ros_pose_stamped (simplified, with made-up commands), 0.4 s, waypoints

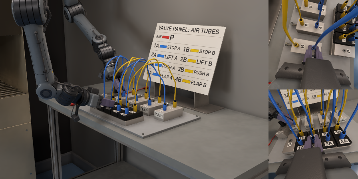R 302 -184 72, 73 58 -35, 62 -79 0, 13. L 351 10 70, 37 -47 -80, -78 -62 0, 14. Base. Camera 377 -1501 472, 2 97 -25, 100 -2 -1
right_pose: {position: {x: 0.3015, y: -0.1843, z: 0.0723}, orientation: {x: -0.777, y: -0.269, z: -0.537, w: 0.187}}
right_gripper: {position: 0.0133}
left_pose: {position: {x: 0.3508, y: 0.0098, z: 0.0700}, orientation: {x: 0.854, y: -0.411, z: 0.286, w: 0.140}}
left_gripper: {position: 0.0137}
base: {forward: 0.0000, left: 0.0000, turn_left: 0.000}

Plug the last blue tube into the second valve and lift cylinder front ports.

right_pose: {position: {x: 0.3000, y: -0.1847, z: 0.0686}, orientation: {x: -0.780, y: -0.270, z: -0.533, w: 0.185}}
right_gripper: {position: 0.0003}
left_pose: {position: {x: 0.3499, y: 0.0110, z: 0.0651}, orientation: {x: 0.855, y: -0.413, z: 0.282, w: 0.135}}
left_gripper: {position: 0.0001}
base: {forward: 0.0000, left: 0.0002, turn_left: 0.000}
